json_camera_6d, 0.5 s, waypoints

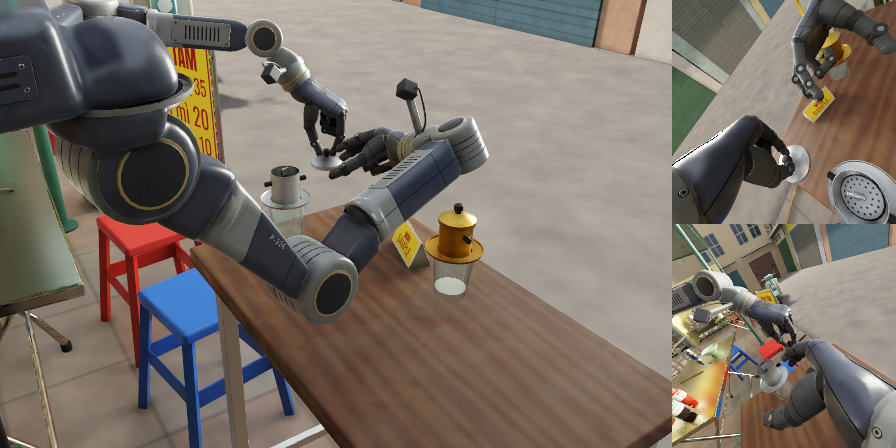R 8 -106 1064, -87 35 34, 15 -47 87, 80, tips 15 -1 124, 24 94 125, 6 94 125, -10 40 66, -21 39 59. L -19 -145 1213, 0 88 48, -100 -4 7, 2, tips 15 -35 124, 16 -60 125, 7 -45 63, -10 -41 57, -22 -42 51. Base. Camera 1437, 0 -88 -48
{"right": {"position": [0.008, -0.106, 1.064], "rotation": [-0.463, -0.811, -0.358, 0.150, -0.470, 0.870], "gripper": 0.080, "thumb": [0.015, -0.001, 0.124], "index": [0.024, 0.094, 0.125], "middle": [0.006, 0.094, 0.125], "ring": [-0.010, 0.040, 0.066], "little": [-0.021, 0.039, 0.059]}, "left": {"position": [-0.019, -0.145, 1.213], "rotation": [-0.074, 0.482, -0.873, -0.997, -0.036, 0.065], "gripper": 0.002, "thumb": [0.015, -0.035, 0.124], "index": [0.016, -0.060, 0.125], "middle": [0.007, -0.045, 0.063], "ring": [-0.010, -0.041, 0.057], "little": [-0.022, -0.042, 0.051]}, "base": [0.000, 0.000, 0.000]}

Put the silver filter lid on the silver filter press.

{"right": {"position": [0.008, -0.105, 1.065], "rotation": [-0.463, -0.811, -0.358, 0.150, -0.470, 0.870], "gripper": 0.081, "thumb": [0.015, -0.002, 0.124], "index": [0.023, 0.095, 0.125], "middle": [0.006, 0.094, 0.125], "ring": [-0.010, 0.040, 0.066], "little": [-0.021, 0.039, 0.059]}, "left": {"position": [-0.084, -0.176, 1.143], "rotation": [0.005, 0.480, -0.877, -1.000, -0.004, -0.007], "gripper": 0.000, "thumb": [0.017, -0.047, 0.120], "index": [0.018, -0.048, 0.122], "middle": [0.006, -0.045, 0.063], "ring": [-0.010, -0.043, 0.056], "little": [-0.022, -0.042, 0.051]}, "base": [0.000, 0.000, 0.000]}
